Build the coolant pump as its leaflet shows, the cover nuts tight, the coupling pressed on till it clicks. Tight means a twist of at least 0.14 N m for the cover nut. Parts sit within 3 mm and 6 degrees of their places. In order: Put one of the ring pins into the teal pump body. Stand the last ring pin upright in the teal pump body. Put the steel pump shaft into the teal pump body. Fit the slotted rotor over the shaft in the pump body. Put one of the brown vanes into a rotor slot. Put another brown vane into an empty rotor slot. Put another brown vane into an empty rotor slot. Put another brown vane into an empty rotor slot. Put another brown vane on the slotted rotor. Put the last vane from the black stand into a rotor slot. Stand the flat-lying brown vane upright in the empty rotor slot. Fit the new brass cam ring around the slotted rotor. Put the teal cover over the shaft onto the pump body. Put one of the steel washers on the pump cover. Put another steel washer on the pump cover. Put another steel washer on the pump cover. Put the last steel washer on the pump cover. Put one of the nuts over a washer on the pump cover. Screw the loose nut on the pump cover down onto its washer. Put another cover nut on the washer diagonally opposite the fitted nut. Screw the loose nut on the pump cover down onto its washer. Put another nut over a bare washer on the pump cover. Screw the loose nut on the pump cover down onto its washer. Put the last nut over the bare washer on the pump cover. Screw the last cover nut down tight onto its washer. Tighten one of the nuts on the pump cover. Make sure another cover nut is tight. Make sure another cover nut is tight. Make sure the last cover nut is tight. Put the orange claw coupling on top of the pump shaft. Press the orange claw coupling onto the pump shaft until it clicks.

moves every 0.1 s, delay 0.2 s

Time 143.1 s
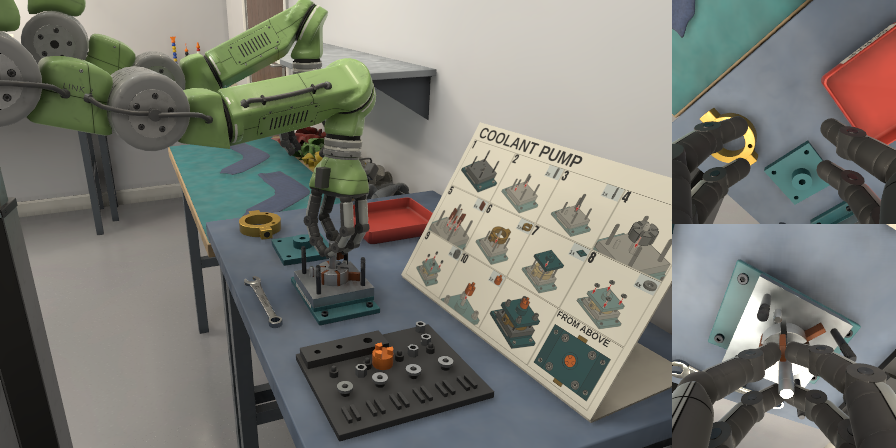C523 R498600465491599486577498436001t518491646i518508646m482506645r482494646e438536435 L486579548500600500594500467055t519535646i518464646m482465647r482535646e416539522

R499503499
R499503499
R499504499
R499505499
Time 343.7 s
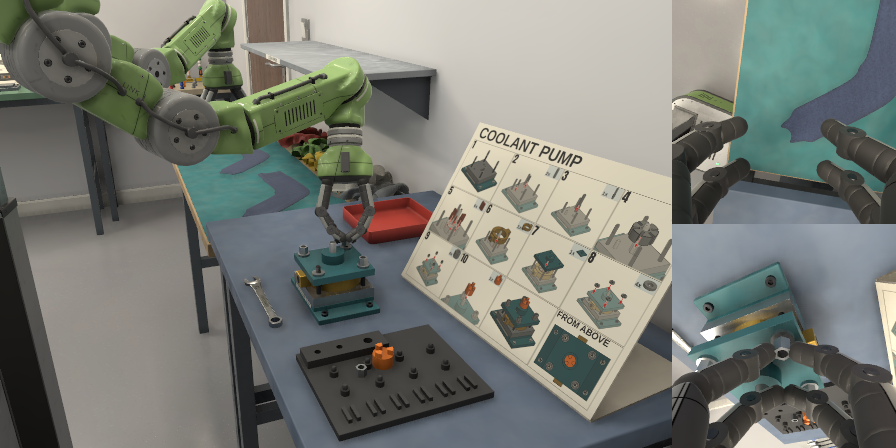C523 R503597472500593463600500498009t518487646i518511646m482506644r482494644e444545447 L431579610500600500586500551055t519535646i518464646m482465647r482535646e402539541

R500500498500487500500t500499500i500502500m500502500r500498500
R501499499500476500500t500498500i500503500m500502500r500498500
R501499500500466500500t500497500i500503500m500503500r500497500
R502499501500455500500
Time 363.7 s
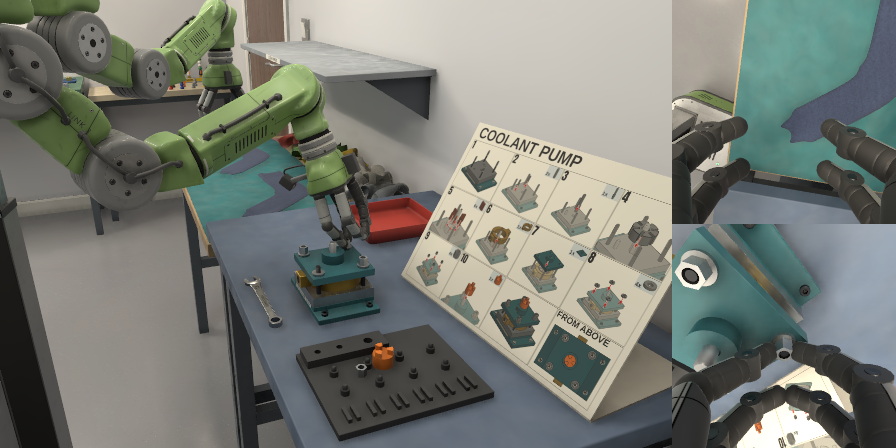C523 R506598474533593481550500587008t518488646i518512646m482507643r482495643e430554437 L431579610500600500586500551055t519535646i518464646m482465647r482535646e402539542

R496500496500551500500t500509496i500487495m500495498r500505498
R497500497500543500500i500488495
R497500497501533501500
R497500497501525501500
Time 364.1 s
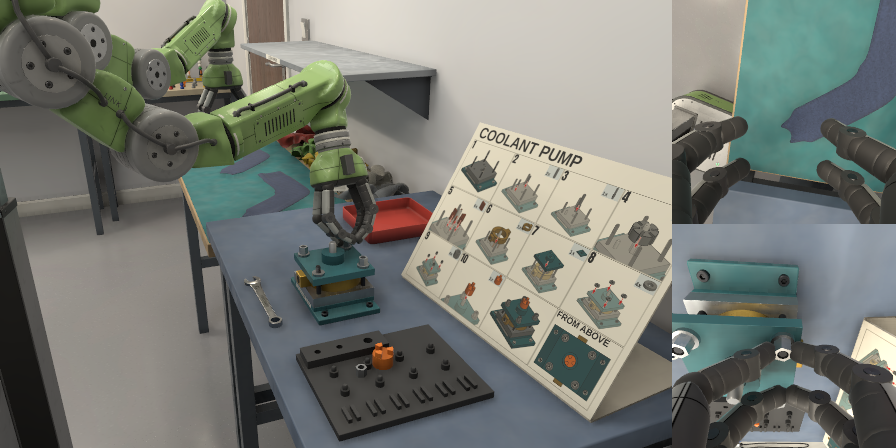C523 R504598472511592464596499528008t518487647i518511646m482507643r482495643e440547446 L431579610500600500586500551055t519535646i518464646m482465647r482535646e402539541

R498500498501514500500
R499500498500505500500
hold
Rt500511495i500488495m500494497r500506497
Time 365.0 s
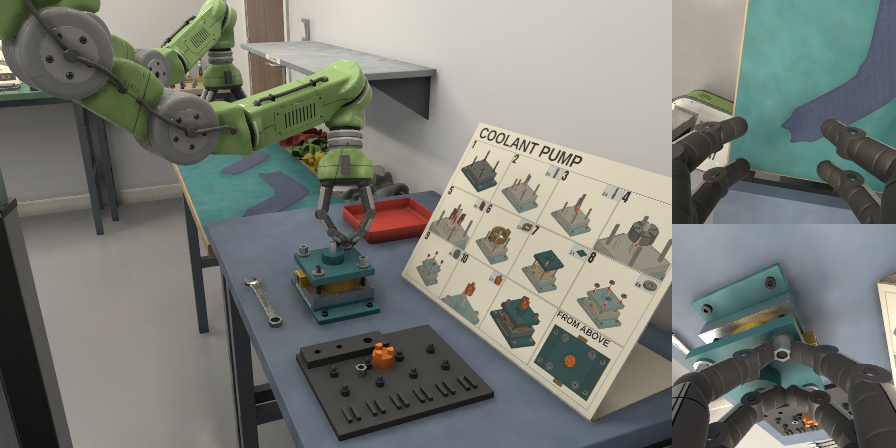C523 R503598472500593462600500499009t518486647i518511646m482507644r482494644e443544447 L431579610500600500586500551055t519535646i518464646m482465647r482535646e402539542

R501500499500476500500t500498500i500503500m500503500r500497500
R502500500500465501500t500497499i500503500r500497500
R502500501500454500500
R502499501501447500500t500499500i500502500m500503501r500495501
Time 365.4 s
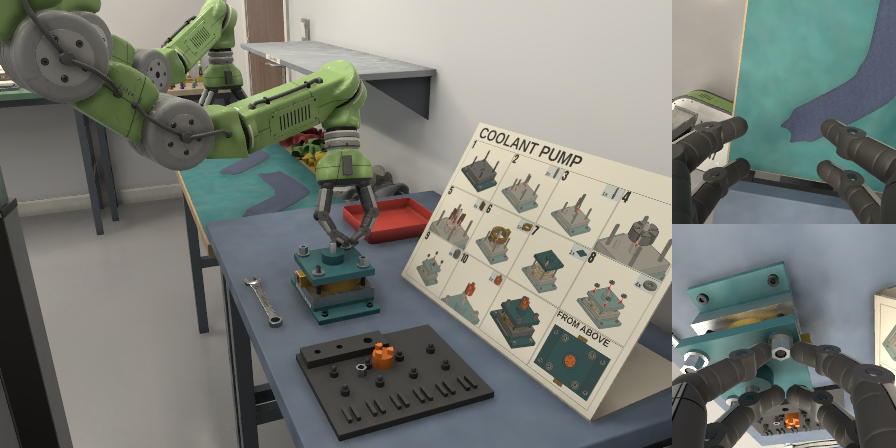C523 R505599472509593463597500525014t518483647i518514646m482510644r482492644e439548445 L431579610500600500586500551055t519535646i518464646m482465647r482535646e402539542

R502499502500443500500i500502500m500504502r500494502
R502499502500442500500m500505502r500494502
R502500503500441500500i500502501m500504502r500495502
R501500504500441500500m500503501
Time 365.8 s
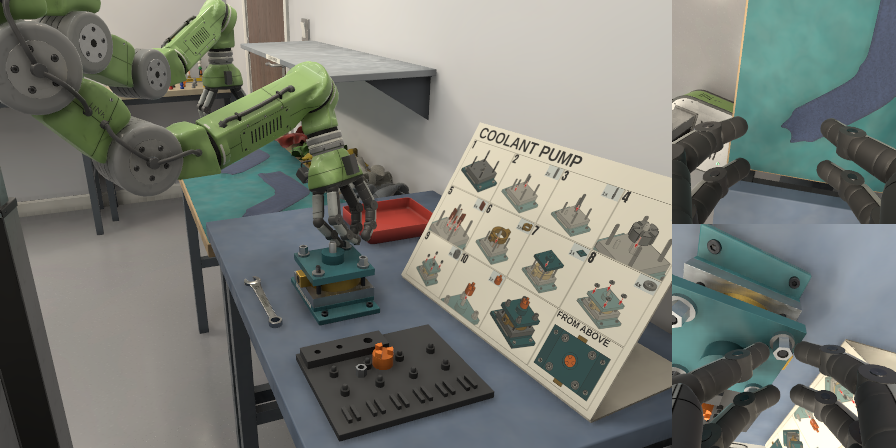C523 R506598474531593480553500585018t518482647i518516646m482514645r482487645e428555435 L431579610500600500586500551055t519535646i518464646m482465647r482535646e402539542

R499500504501442499500m500502501
R498500504501442499500
R497500503500442500500
R496499503500442500500
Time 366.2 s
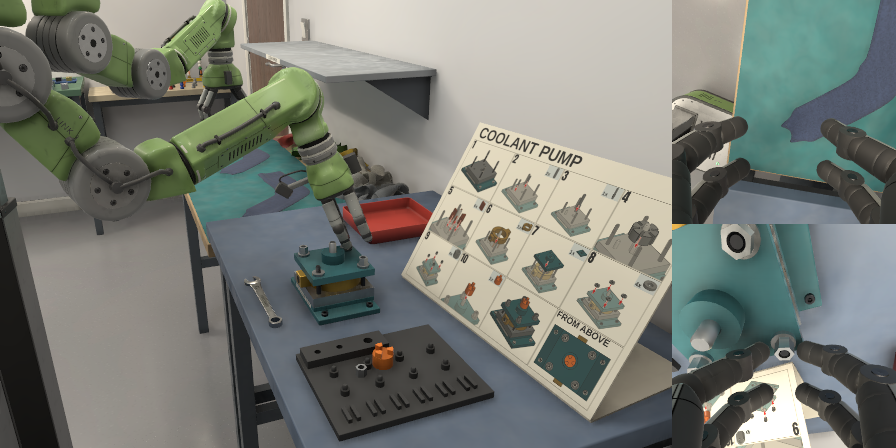C523 R507599477536593511472500596020t518482647i518518647m482517646r482483646e422558427 L431579610500600500586500551055t519535646i518464646m482465647r482535646e402539542

R496499502500441500500
R495499501501441500500
R495499500501441500500
R495499499500445500500
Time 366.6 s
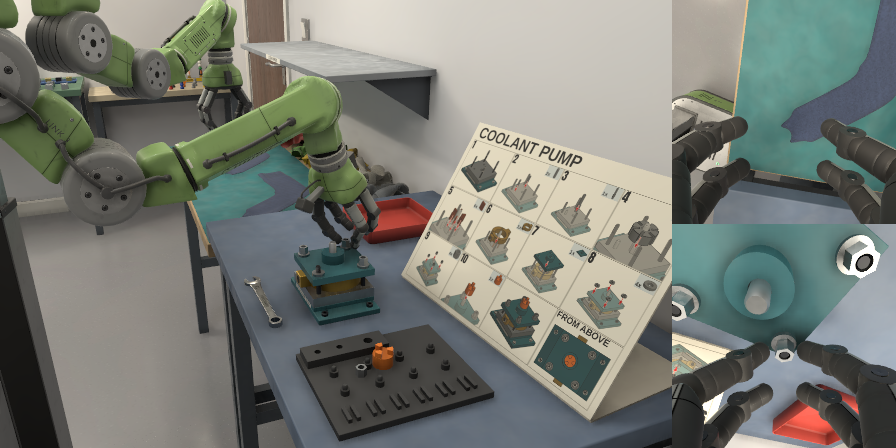C523 R505599479516593533410500543020t518482647i518518647m482517647r482483646e428556426 L431579610500600500586500551055t519535646i518464646m482465647r482535646e402539542

R496499499500465500500
R497499499500486500500
R498499499
hold
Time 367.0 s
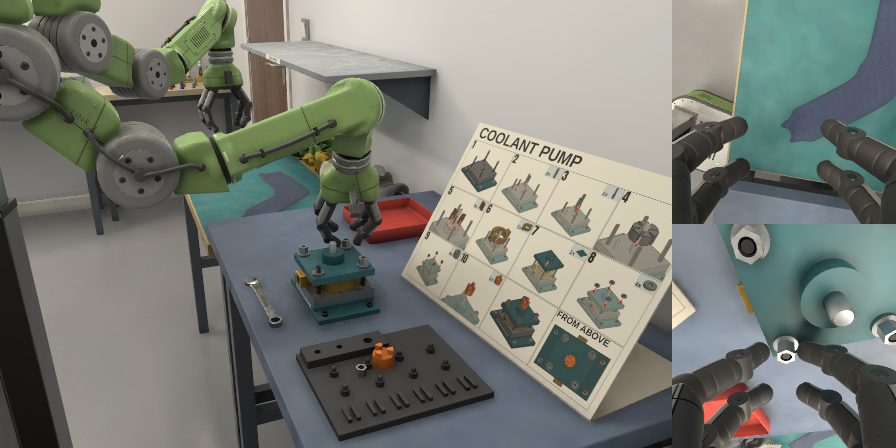C523 R503599479493593537402500482020t518482647i518518647m482517647r482483646e436552428 L431579610500600500586500551055t519535646i518464646m482465647r482535646e402539542

Rt500503500i500497500m500497500r500502500
R500500499500501500500t500506500i500494500m500495500r500505500
R500500499500502500500m500495500
R500499499500503500500t500502499i500498499m500498499r500501499
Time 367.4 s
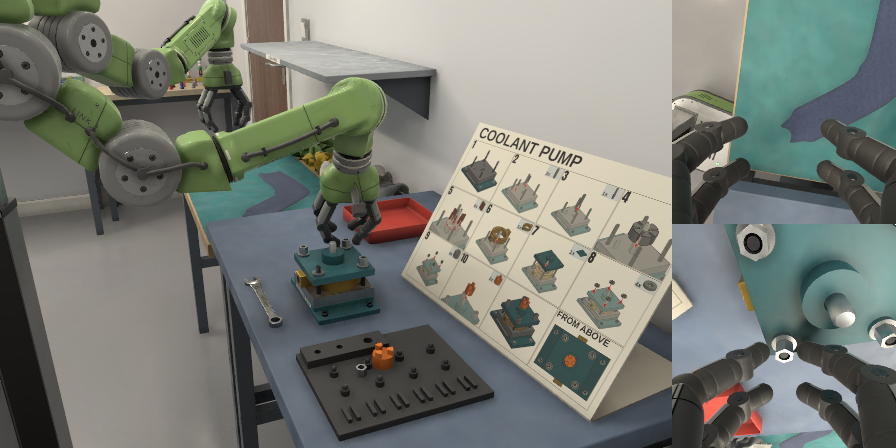C523 R503599479493593537402500482018t518483647i518517647m482516647r482483646e436552428 L431579610500600500586500551055t519535646i518464646m482465647r482535646e402539542

R499499499500503499500t500505498i500491496m500493497r500507497
R499499499500504499500t500508496i500486494m500488495r500511495
R500499499500506500500t500511495i500481492m500484493r500516493
R500499499501510500500t500514493i500478490m500484492r500516492
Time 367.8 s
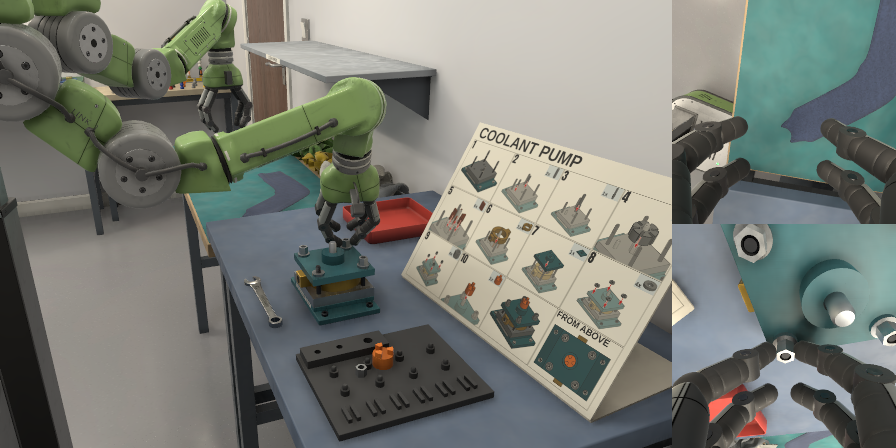C523 R503599479495593537401500486010t518488646i518514646m482510645r482489645e435552427 L431579610500600500586500551055t519535646i518464646m482465647r482535646e402539542

R501499499500515500500t500513494i500480491m500487494r500513494
R502499498500529500500i500479491
R503499498500542500500i500480491
R502499498500549499500t500512495i500480491m500489494r500511495
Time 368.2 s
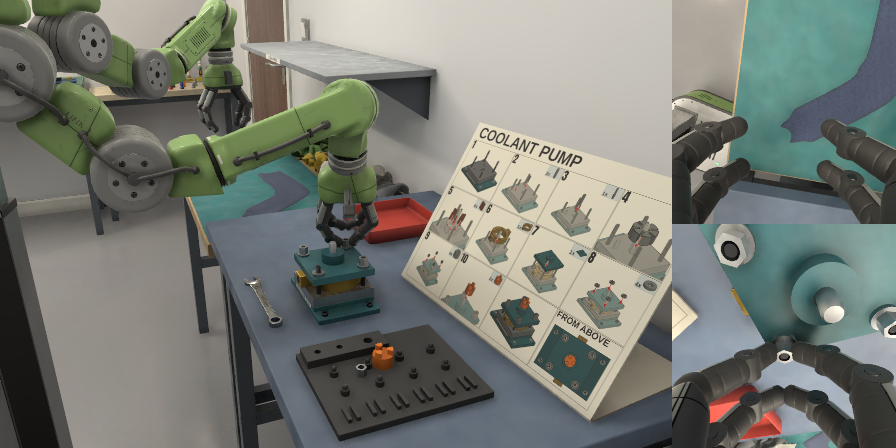C523 R504599479501593537400500504008t518489645i518513646m482505643r482494643e431554426 L431579610500600500586500551055t519535646i518464646m482465647r482535646e402539542

R502499497500548499500t500511496i500481492m500490495
R501499498501531500500i500483493r500510496
R501499499501512500500t501511495i500485493m500492496r500509496
Rt501510495i500487494m500493497r500507497
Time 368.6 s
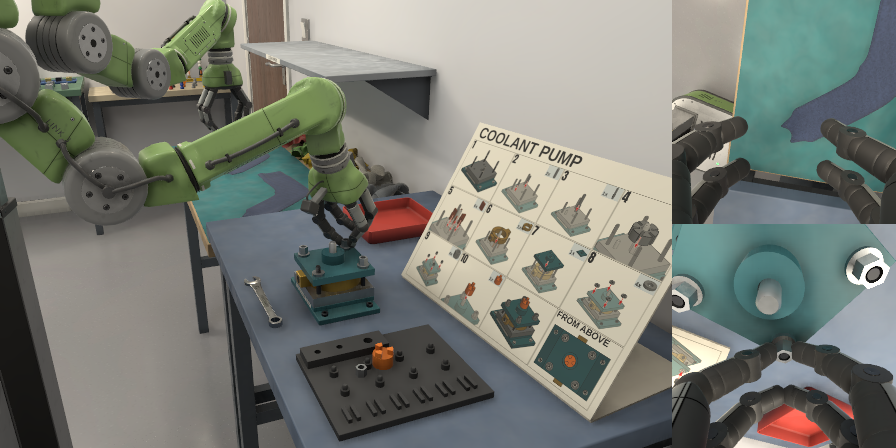C523 R505599478524593529423501564008t518488646i518512646m482505643r482494643e423557425 L431579610500600500586500551055t519535646i518464646m482465647r482535646e402539542

Rt501509496i500489495m500495498r500505498
R500499499500501500500t500511495i500485494m500492496r500508496
R500499499500504500500t500520490i500472485m500479488r500521488
R500500499500506500500t500528483i500460474m500468477r500532478
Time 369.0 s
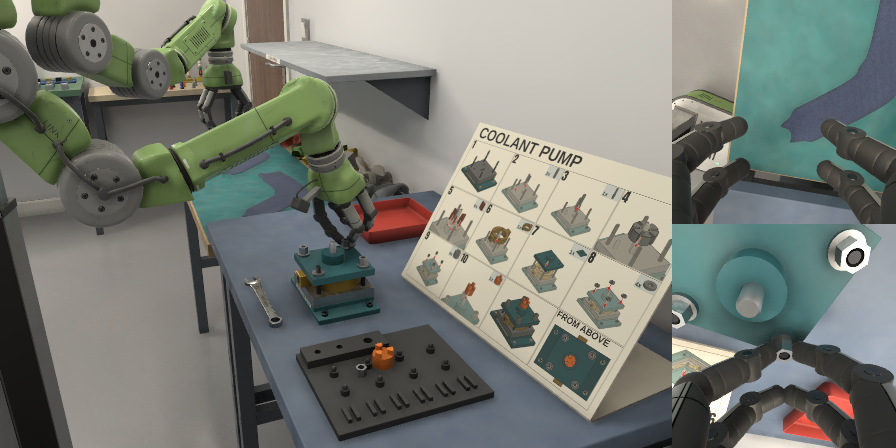C523 R506599478526593528426500567008t518488646i518513646m482506644r482494644e423557425 L431579610500600500586500551055t519535646i518464646m482465647r482535646e402539542

R500500499500507500500t501529482i500460473m500468477r500532477
R500499499500507500500t501529482i500460473m500468477r500532477
R500499499500505500500
hold
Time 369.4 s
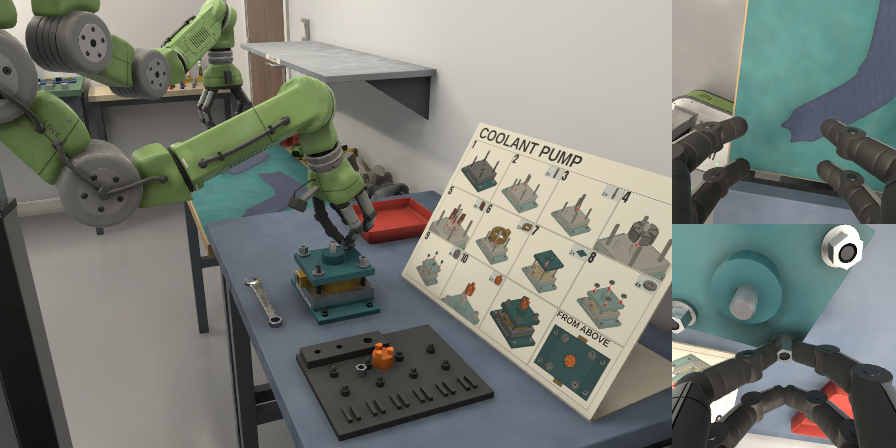C523 R506599478528593525432500573006t518489646i518512646m482505643r482495643e423557425 L431579610500600500586500551055t519535646i518464646m482465647r482535646e402539542

hold
R500499499500504500500
R500499499500507500500
R500499499500508500500
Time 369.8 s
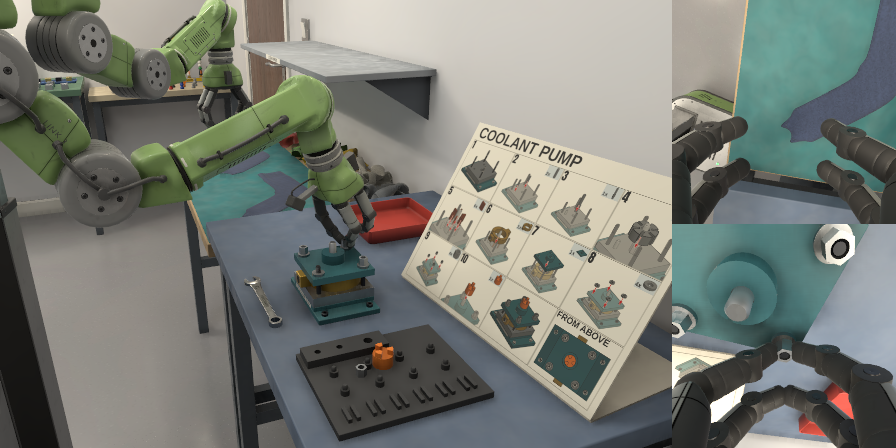C523 R506599478528593524435500576006t518490646i518512646m482505643r482495643e423558426 L431579610500600500586500551055t519535646i518464646m482465647r482535646e402539542

R500499499500508500500
hold
hold
hold
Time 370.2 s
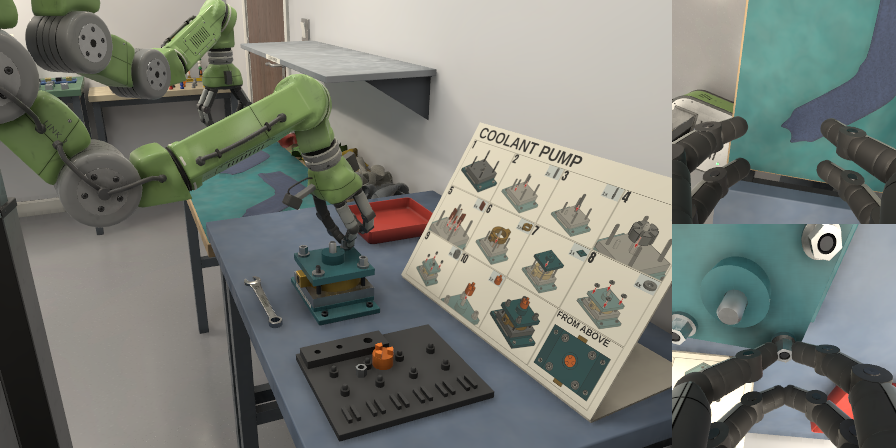C523 R506599478531593521443500582006t518490646i518512646m482505643r482495643e422558426 L431579610500600500586500551055t519535646i518464646m482465647r482535646e402539542

R500499499501506500500
R500499498501511500500
R500499498500513500500
R500499499500512500500
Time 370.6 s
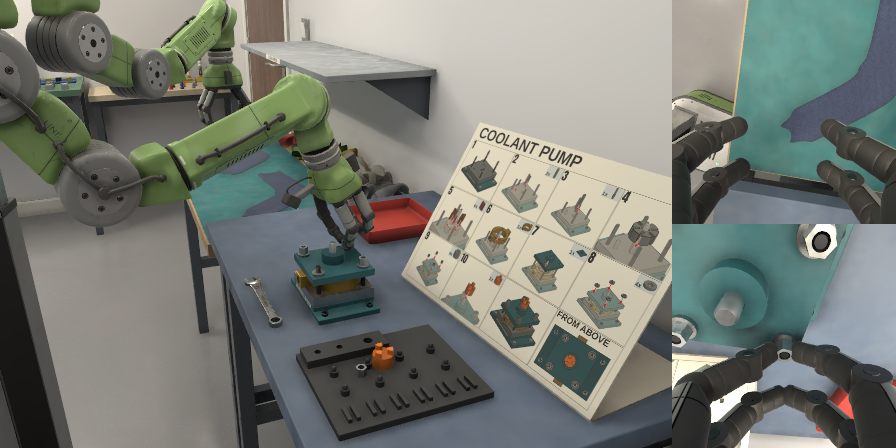C523 R506599478532593520448500585006t518490646i518512646m482505643r482495643e422558426 L431579610500600500586500551055t519535646i518464646m482465647r482535646e402539542

R500499499500508500500
hold
hold
R499499499500505500500
